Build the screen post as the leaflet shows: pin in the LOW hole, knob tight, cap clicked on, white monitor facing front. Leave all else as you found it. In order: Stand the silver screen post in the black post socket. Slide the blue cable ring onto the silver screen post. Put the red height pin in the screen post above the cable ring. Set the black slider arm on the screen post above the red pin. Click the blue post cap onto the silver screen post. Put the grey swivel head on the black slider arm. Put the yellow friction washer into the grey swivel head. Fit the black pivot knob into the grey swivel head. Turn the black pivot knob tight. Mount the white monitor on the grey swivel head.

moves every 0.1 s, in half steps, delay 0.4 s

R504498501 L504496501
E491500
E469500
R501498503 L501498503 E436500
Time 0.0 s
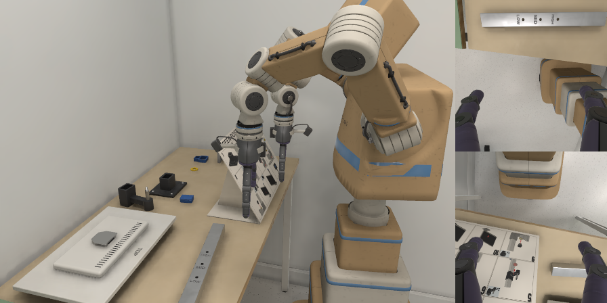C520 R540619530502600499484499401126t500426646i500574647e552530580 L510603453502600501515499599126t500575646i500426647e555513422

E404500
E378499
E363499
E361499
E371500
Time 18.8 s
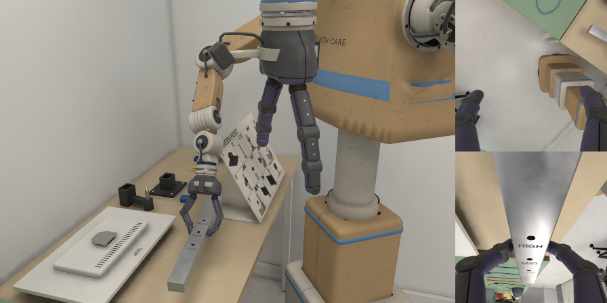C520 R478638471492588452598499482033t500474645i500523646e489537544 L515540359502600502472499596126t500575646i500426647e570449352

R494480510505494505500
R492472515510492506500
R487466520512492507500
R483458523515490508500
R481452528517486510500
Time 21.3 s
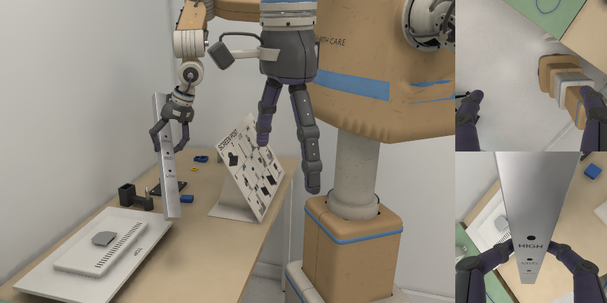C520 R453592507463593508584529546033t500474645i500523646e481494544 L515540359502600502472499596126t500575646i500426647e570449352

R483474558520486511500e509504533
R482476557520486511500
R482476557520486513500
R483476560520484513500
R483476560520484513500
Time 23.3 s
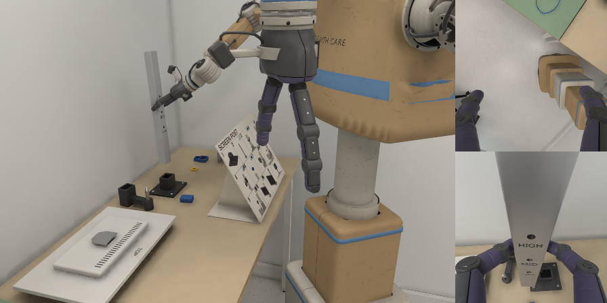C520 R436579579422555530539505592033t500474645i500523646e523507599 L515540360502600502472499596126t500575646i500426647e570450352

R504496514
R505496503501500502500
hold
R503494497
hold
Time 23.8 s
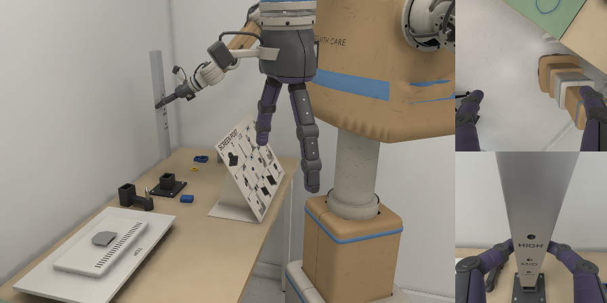C520 R437580593418549529533500594033t500474645i500523646e530508602 L515540360502600502472499596126t500575646i500426647e570450352

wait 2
R503494497
hold
R503492497
hold
R503494497
hold
R504498499
R504502499
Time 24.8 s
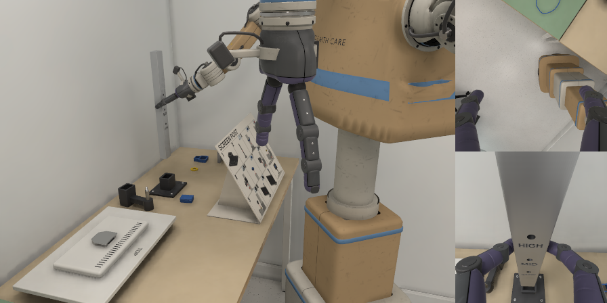C520 R437580593418549529533500594033t500474645i500523646e531508602 L515540360502600502472499596126t500575646i500426647e570449352

R503508497
R503516497
R504526499
R502534501
R503540503502500499500e466520482
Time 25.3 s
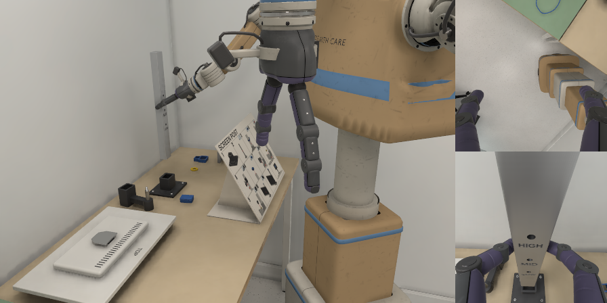C520 R437581593418549529533500594033t500474645i500523646e530508601 L515540360502600502472499596126t500575646i500426647e570449352

R502540501e469526484
R504536499e477524485
R502530499e477520485
R504522501
R504512499
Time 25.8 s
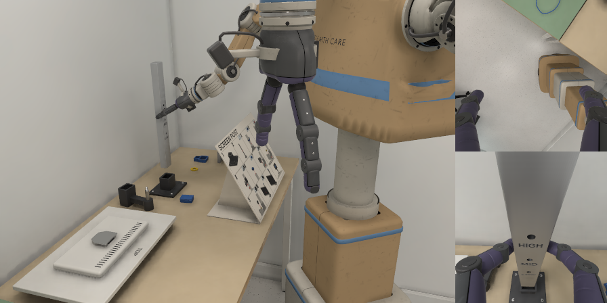C520 R436590593417548529533499594033t500474645i500523646e523510598 L515540360502600502472499596126t500575646i500426647e570449352

R506504498
hold
R504494499
hold
hold
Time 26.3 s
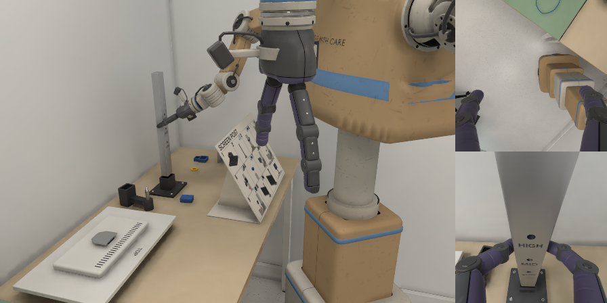C520 R436599594418549529533499594033t500474645i500523646e518515595 L515540360502600502472499596126t500575646i500426647e570450352

R502498499
R500502500
R499508498
R501510498
R503512497
R503512497
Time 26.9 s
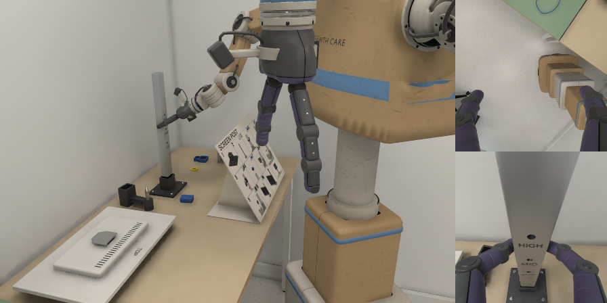C520 R436599594418549529533499594033t500474645i500523646e517516595 L515540360502600502472499596126t500575646i500426647e570450352

R503510497
R504504499
R504500499
hold
hold
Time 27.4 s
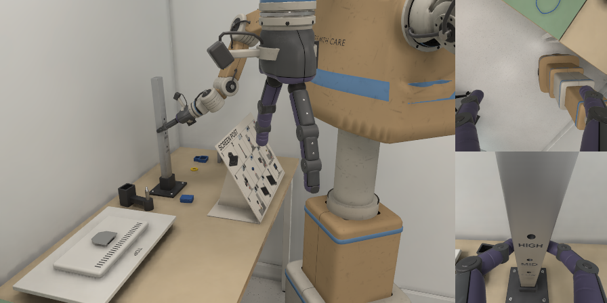C520 R436604594418549529533499594033t500474645i500523646e515518593 L515540360502600502472499596126t500575646i500426647e570450352

R504496499
R504502499
R503508497
R501510498
R502512499
R505514497
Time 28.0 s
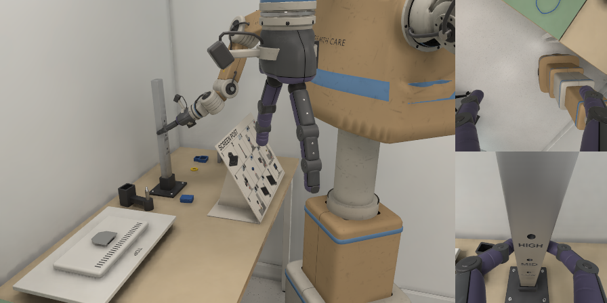C520 R436605594418549529533499594033t500474645i500523646e514519592 L515540360502600502472499596126t500575646i500426647e570450352

R505518497
R501514498
R502510499
R502506499
R502502499
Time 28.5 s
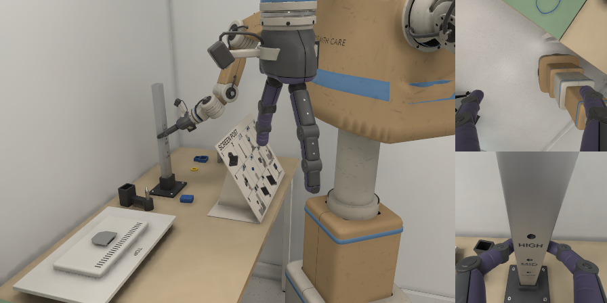C520 R436609594418549529533499594033t500474645i500523646e512523590 L515540360502600502472499596126t500575646i500426647e570450352

hold
hold
R502500499
R502502499
R501504498
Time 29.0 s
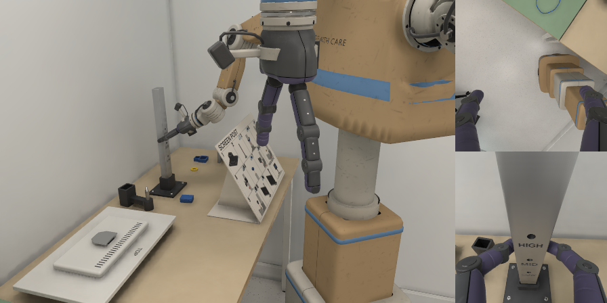C520 R436613594418548529533499594033t500474645i500523646e511525588 L515540360502600502472499596126t500575646i500426647e570450352

R501506498
hold
R504506499
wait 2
R502506499t500517494i500474490
Rt500501500i500499500
R502504499t500498500i500502500
Rt500496500i500503500
R502496499t500490500i500511500
Rt500480500i500521499
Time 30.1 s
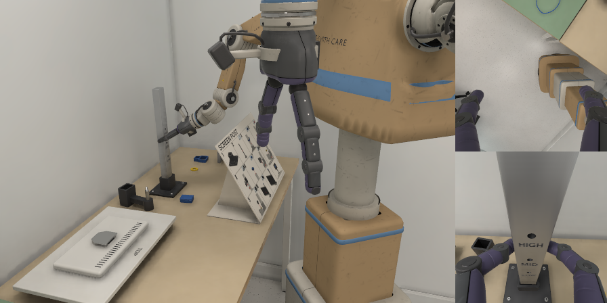C520 R436613594417548530533499594033t500474645i500524646e511526587 L515540359502600502472499596126t500575646i500426647e569450352

R504492499t500487501i500516500
R504492499i500508500
hold
hold
hold
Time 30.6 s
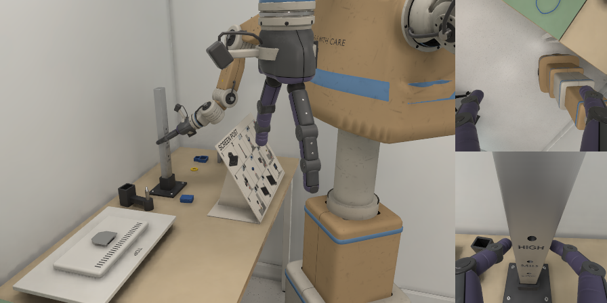C520 R435614594418549529533499594050t500465645i500532647e511526587 L515540360502600502472499596126t500575646i500426647e570450352

hold
R508490498
R513486494
R523480492
R532474489
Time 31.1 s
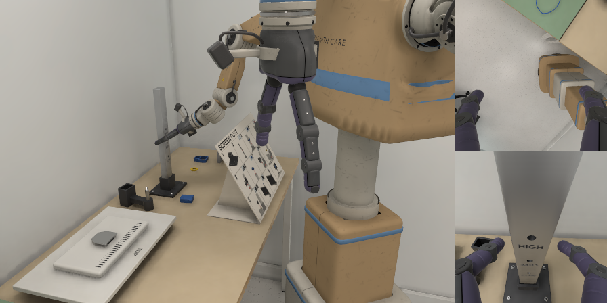C520 R436614594418549529533499594072t500455646i500544646e511526588 L515540360502600502472499596126t500575646i500426647e570450352

R542464487
R547458481498502501500e532480527
R547458483495504503500
R546458488491508505500
R540464494487512506500
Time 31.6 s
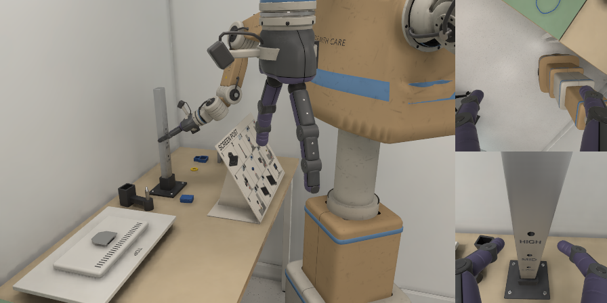C520 R440610593418549529533499594072t500455646i500544646e513523591 L515540360502600502472499596126t500575646i500426647e570449352

R529474499483516507500
R519482503479520508500
R514486505475524507500
R510490506475524507500
R510490506475524509500
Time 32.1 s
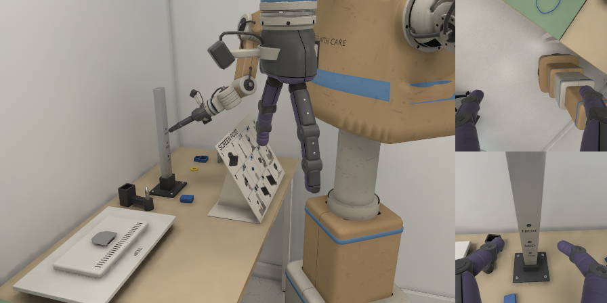C520 R452600589419549531539506592072t500455646i500544646e521517597 L515540360502600502472499596126t500575646i500426647e570450352

R510492508473526509500
R510490508473526507500
R510488508473526507500
R510488506473524507500
R510490506473524507500
